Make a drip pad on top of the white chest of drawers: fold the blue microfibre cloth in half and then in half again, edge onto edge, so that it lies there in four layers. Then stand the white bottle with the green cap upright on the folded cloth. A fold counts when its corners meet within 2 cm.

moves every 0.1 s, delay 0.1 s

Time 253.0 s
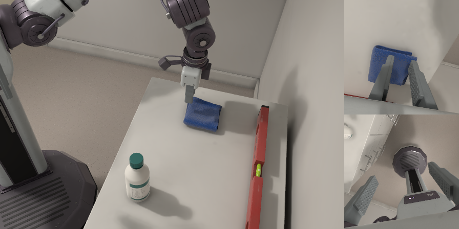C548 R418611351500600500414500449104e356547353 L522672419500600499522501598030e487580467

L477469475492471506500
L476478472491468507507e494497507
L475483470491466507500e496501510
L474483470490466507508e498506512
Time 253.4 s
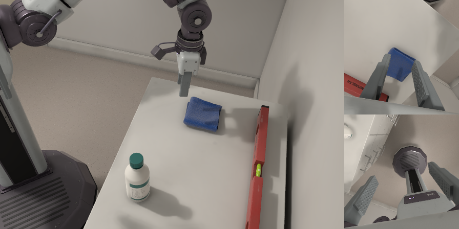C548 R418611351500600500414500449104e356547353 L514659411495599489487510599045e483575469

L474482469490467507500e501513515
L475482470490467507508
L476482471490466507500
L477483471490466507509
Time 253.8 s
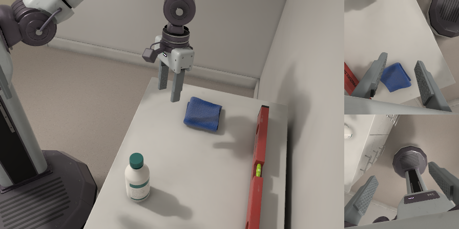C548 R418611351500600500414500449104e356547353 L504652400494596474444518581058e483579474

L477483471490467507500
L478482471490467507508
L478482471490466507500
L478482472490466508508
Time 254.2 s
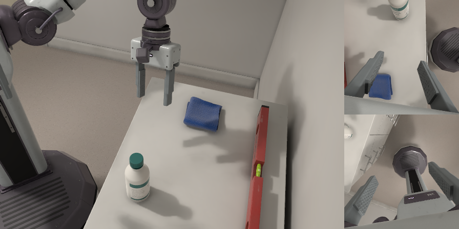C548 R418611351500600500414500449104e356547353 L496645388500592460413520545071e483582477

L478482472490466508500
L479481472490466507508
L479481473490466507500
L479483473490467507506
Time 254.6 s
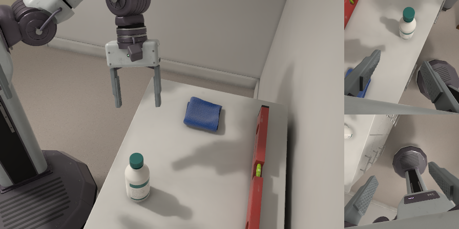C548 R418611351500600500414500449104e356547353 L487639378512587452401513500084e481575474

L483493472491470506500
L489506471492475505500
L497520475495484504500
L503527481
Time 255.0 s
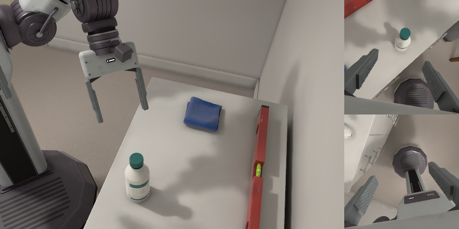C548 R418611351500600500414500449104e356547353 L481636367525583449409503459090e474562462

L505520490
hold
hold
hold
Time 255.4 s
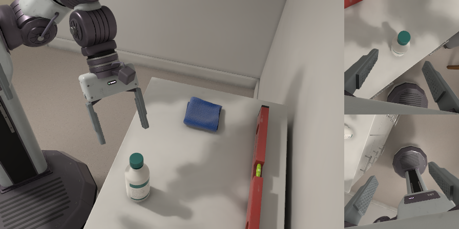C548 R419611351500600500414500449104e357547354 L482644361526582450411500454090e477561453

hold
L503508494
L507518488
L510527483
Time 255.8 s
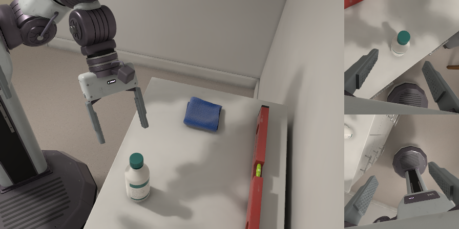C548 R418611351500600500414500449104e356547353 L482644361526582449411500454090e477561452

L511531480500500499497
L511533480
L510532481499500500493e521521471
L509527483499500500500e520523476
